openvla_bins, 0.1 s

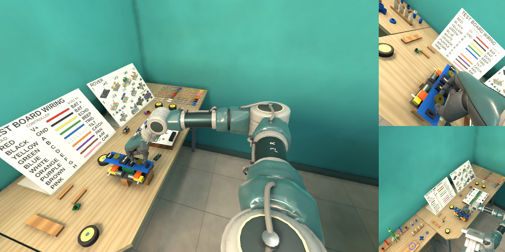R -199 138 656, 1 81 59, -98 -10 14, 10, tips 14 30 124, 15 64 125, 6 45 63, -10 42 56, -22 42 51. Base. Head -53 37. Camera 1382, 0 -80 -60

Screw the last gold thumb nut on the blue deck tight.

128 128 128 129 152 146 0 128 128 128 128 128 128 128 128 128 128 128 128 128 128 128 128 128 128 128 128
